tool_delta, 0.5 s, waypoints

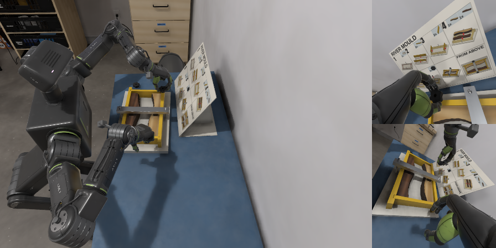R -154 819 570, 0 100 0, 45 0 89, 49, tips 15 15 125, 24 79 125, 7 79 125, -10 40 66, -21 39 59. L -85 790 882, 0 100 0, -90 0 -43, 30, tips 15 -25 125, 24 -69 126, 6 -70 125, -10 -43 56, -22 -42 51. Base. Camera 946, 3 77 64, 100 -4 0

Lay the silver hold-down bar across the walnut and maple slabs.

R497495502500501501500t500500500i500500500m500500500l500500500 L531506504500500459485t502483496i499509498m500507498r500500500l500500500 B500500500
